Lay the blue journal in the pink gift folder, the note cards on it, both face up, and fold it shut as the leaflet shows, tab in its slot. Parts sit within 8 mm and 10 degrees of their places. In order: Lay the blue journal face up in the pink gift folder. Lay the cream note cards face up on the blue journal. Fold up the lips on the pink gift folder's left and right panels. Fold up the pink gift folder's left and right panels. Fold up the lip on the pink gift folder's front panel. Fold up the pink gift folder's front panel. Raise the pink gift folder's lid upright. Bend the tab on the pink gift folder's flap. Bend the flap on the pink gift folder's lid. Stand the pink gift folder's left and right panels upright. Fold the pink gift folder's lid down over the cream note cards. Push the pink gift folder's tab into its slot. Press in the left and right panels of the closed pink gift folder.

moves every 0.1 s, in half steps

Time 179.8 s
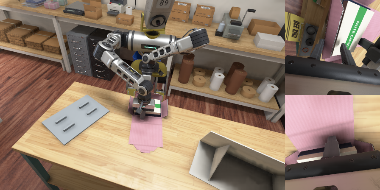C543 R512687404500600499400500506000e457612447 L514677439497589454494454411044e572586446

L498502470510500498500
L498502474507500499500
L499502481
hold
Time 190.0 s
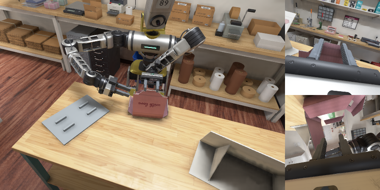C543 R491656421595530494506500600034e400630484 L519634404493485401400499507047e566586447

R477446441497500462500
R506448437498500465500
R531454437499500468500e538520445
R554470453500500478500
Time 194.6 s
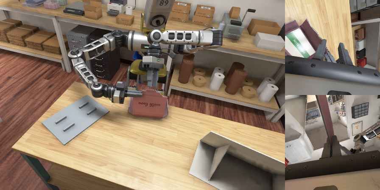C543 R509642405600500494506499600002e413637467 L519627401502583444440456433033e589585448

L503506490527474509500
L503506490527474509496
L502506492528474508500
L500506491528474508500
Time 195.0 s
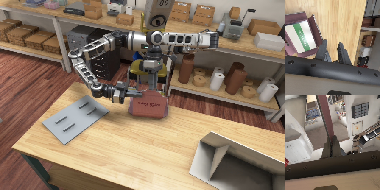C543 R509642405600500494506499600002e413637467 L520628399506593463457468415029e584588445

L500504491525474508500
L500504491525474508495
L499504493527474509500
L499506493527474509500
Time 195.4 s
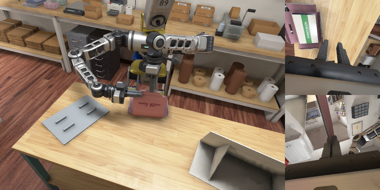C543 R509642405600500494506499600002e413637467 L520629398504598483477484404024e579591443

L498506490527474509500
L498506490525476508500
L498516495518482505500
L500526500510490503500
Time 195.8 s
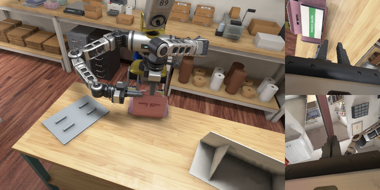C543 R509642405600500494506499600002e413637467 L519631396501600499493499400024e573594441

L502526505505496503500
L503518511502498501500
L501512516
L500508518
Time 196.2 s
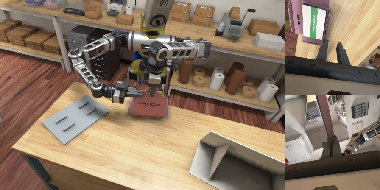C543 R509642405600500494506500600002e413637467 L519635399500600500494500400023e576596440

L501504519
L501506519
L501508521
L500508522
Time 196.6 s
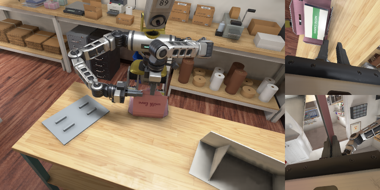C543 R509642406600500496504501600003e413637467 L520635402500600499495499400022e579595440

L499500520
L498488512
L497488501
L498492487
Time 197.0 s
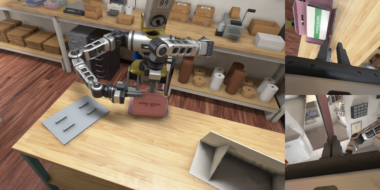C543 R509642405600500495505499600003e414637467 L520633403500600500494500400024e579595441

hold
hold
hold
L502508501e504496502
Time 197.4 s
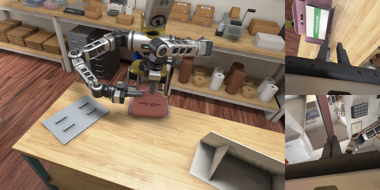C543 R509642405600500495505499600002e413637467 L519633402500600500494500400024e578595441

L501514503500500500497
L500516504500500500506
L501520503
L502524501500500500514
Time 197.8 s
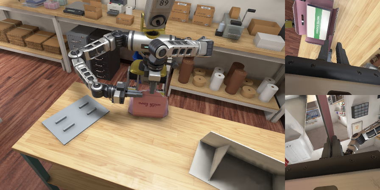C543 R509642405600500494506499600002e414637467 L519635403500600501494501400020e579595441

L500524500498500499495
L501520503
L500514504500500500478
L502512501
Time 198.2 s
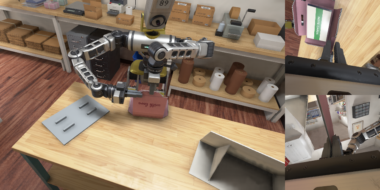C543 R509642404600500493507499600002e413637467 L519638404500600501494501400011e580596440

L502512501
L502516501
L500516500
L501514498
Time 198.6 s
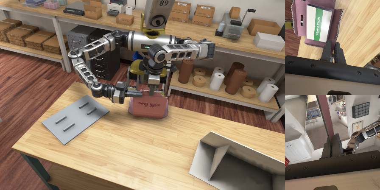C543 R509642405600500493507499600002e413637467 L520641405500600501494501400010e581597440

L499514497
hold
hold
L501502498498500499489
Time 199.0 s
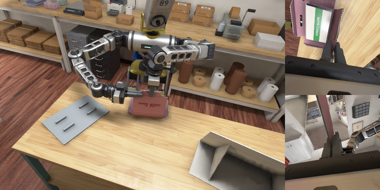C543 R509642405600500493507499600002e413637467 L520642404500600501494501400011e581597440

hold
hold
hold
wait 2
R500502500500500500514
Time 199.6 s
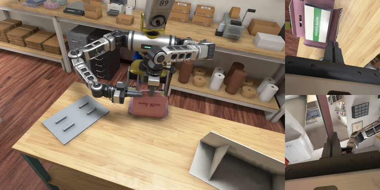C543 R509642405600500494506499600002e413637467 L520642404500600500494500400003e582597440

R500502500500500500510
hold
hold
R493506501
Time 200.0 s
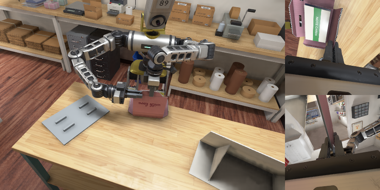C543 R509643405600500494506499600012e413637467 L520642404500600500494500400003e581597440

R478520502
R471526503
R474522502
R484514501
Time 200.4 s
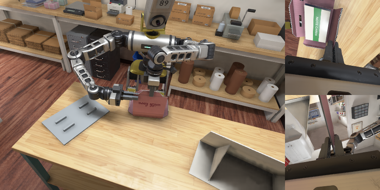C543 R504647405600500494506499600012e411639470 L520642404500600500494500400003e582597440

R493506501
R498502499503500499500
R500500500
R500500500500500500488
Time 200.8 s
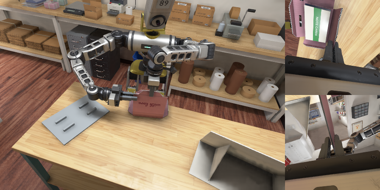C543 R503648405600500494506498600011e411639470 L520642404500600500494500400003e581597440

hold
hold
R500500500
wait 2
L500496500500500500518
L498492499500500500527
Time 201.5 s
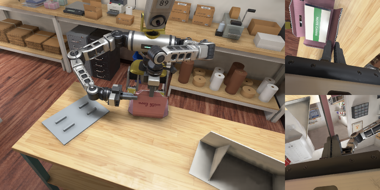C543 R503648405600500494506498600002e411639470 L520642404500600500494500400024e581597440

L499490497
L498490499
L500478500
L501464498499500502494
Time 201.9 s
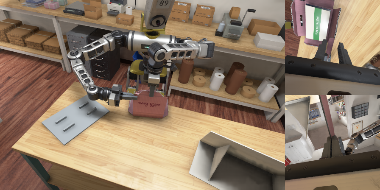C543 R503648405600500494506498600002e411639470 L520638404500600500494500400030e581596440

L501468480
L499484463
L497508462
L497524476
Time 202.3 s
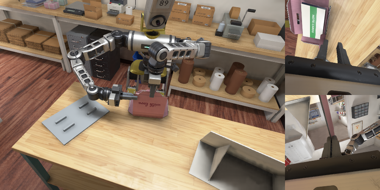C543 R503648405600500494506498600002e411639470 L519636398499600500494500400024e576596440

L499526497
L500518518500500500500
L501510528
L500510530
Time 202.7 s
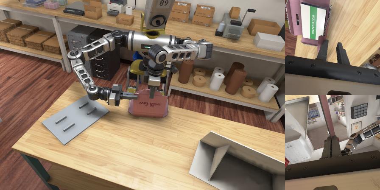C543 R503648406600500495505499600002e411639470 L520639400499600499494499400023e579597440

L499518529
L500524525
L499532515
L499536506
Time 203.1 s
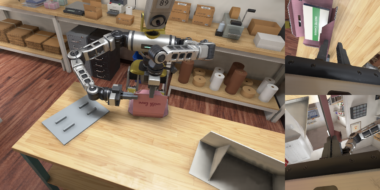C543 R503648406600500495505500600002e411640470 L520642404499600499494499400024e582598440

L499534502
L499532502
L500532500
hold
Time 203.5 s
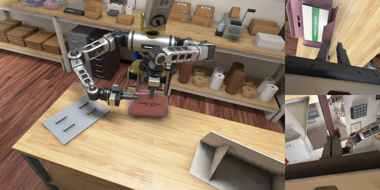C543 R503648406600500495505500600002e412640470 L520643404499600499494499400024e582598439

L499528502
hold
hold
hold
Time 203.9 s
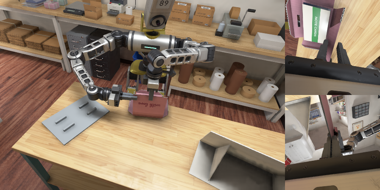C543 R503648405600500493507498600002e411640470 L519646404500600500494500400025e582600439

hold
L501484498
L502464501
L501444498
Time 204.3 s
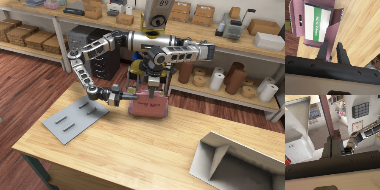C543 R503648405600500493507498600002e411639470 L520641404500600500494500400024e582598439

L502438496500502500494
L514452503498512504500
R499502497502498501500 L530472511497522510500e549490510
R499502481513498500500 L545488517497528514500e573498511
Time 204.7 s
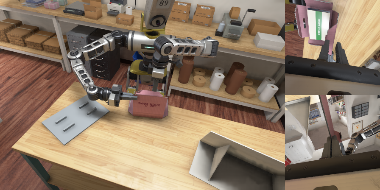C543 R503648405600500494506496600002e411639470 L524632405495600499483498401018e585595441

R494506463526498498517 L550498521497532514494
R491512452533500497500 L551504524497534514500
R490518454534500500521 L551504524497536514500
R492520471519494507500 L550502526497536514500
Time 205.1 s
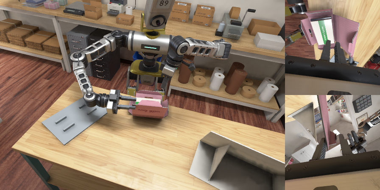C543 R501651395600501495505474596035e417639464 L535633411484599499459492409012e602598445

R492518489501488516507 L548502525497534514497
R494516503487482520500 L543508520494534515500
R495514509481480524507 L539516516493534514500
R497514510478478525500 L533524510491534513500
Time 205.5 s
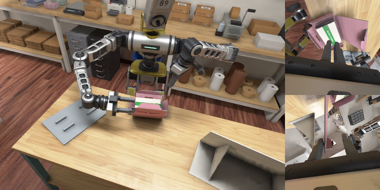C543 R500654396598516507496483598049e422635460 L544635415473596499439482423008e616604449

R495512509478478525506 L528530508491532513500
R495512509478478525500 L521536502488532514500
R495510509478480525507 L518542500487532516503
R494510508478480525500 L515546497485532515503
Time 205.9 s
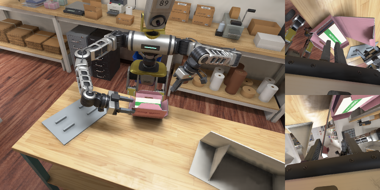C543 R499656398592536518482498598062e426630456 L548643415462593498425468442011e625613454

R494512508478478525507 L515548497485532515496
R494512508478478525500 L515548497485532515500
R494512508480478526506 L515546497485532515493e526530523
R492510507480478526500 L515546497485532515500e526528525
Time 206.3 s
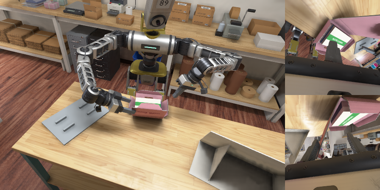C543 R497659399580555525466508594076e430624454 L551653414452588498418455465000e632621459

R492512507479478523508 L515546497485532515500e522528523
R492516507478480520500 L517546498484532514500e518530521
R494520508481480515518 L515544497484530514500e518528521
R491540513486480502500 L514546498486530513500e515522519
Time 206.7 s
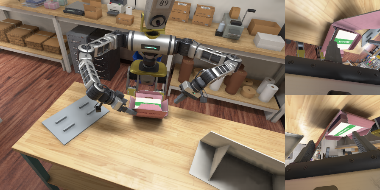C543 R496663401568568527450516585102e432621453 L555663414443582501418443490000e636627464

R492556516490482488505 L512548499487528511500e509520514
R493560514491488477500 L502554505491520509500
R500552509492496471500 L492562511495512506500
R502538505493500474500 L486562513496506503500
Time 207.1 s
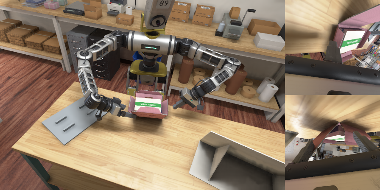C543 R495675403577557528449530580107e429630455 L554675415438579504422438504000e638631466

R502526505496502482500 L485556512
R501512503498502490500 L486542510
L490528506
L496514503
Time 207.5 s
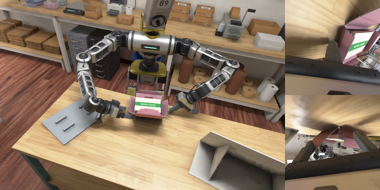C543 R495677404581553527451534580107e427635456 L552683417438579504421438505000e637635465

hold
L500500500
hold
R503500499500502500500 L499500502
R506500501498512499500 L490500511
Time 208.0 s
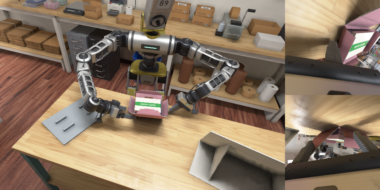C543 R495677404581553525452534581107e427635456 L552683417438579504421438505000e637635465

R512500504495524497493 L482502518
R513500505492532494500 L477502518
R514498503489534492500 L479500509
R517496502484532492500e453494543 L480500503
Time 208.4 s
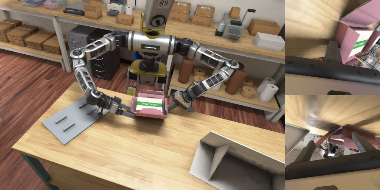C543 R498676404587550502474542587099e417635464 L547684420439579504421439505000e637635465

R519496503480528492495 L477500501
R520498506476522490500 L476500503
R519500507472514490500 L474498502
R518502509475508492500 L475498500
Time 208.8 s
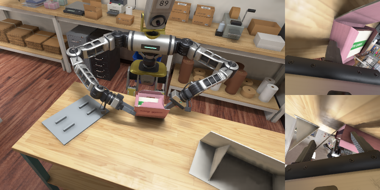C543 R501675405589542482489558581094e410635471 L543684421439579504421439505000e635635462

R511494508479502493496 L479498501
R511494508479492493500 L484498501
R515494510475484492500
R515494515472478490500
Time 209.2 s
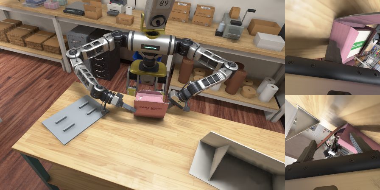C543 R501673407592535481487571569090e408640474 L542684421439579504421439504000e634636461

R516496517470476489495
R516496517470476489500
R516494517468476488500
R516498517468476492500
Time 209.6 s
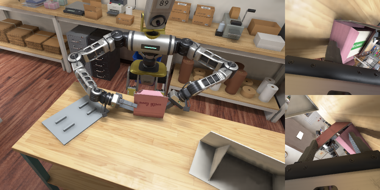C543 R501672410596526490482585549085e409646475 L542684421439579504421439505000e634635461

R516500517468478497500
R515502519465482502500
R517504520465486507500
R517504520465486511500
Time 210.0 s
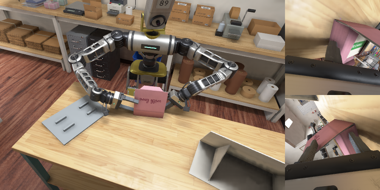C543 R502671412596528494474594524085e410648475 L542684421439579504421439505000e634635461

R518504518465486511500
R515504519463486510500
R517506520463486510500
R517506520464484513500
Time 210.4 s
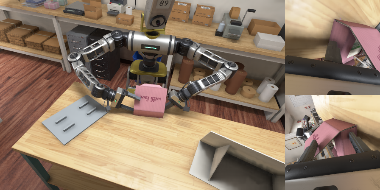C543 R503672415593535493464593497085e408647476 L542684421439579504421439505000e634636461

R518504518468482515500
R518506518468482517500
R518506518469480520500
R518506518471480521500
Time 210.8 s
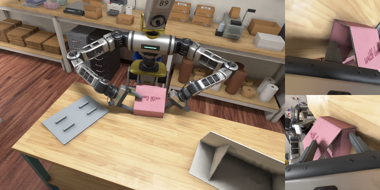C543 R504673418588548494452584473086e408643475 L542684421439579504421439505000e634636461

R519506516473480522494 L492498498
R518508514480482526500
R519508512486482531500
R520510510491484534500
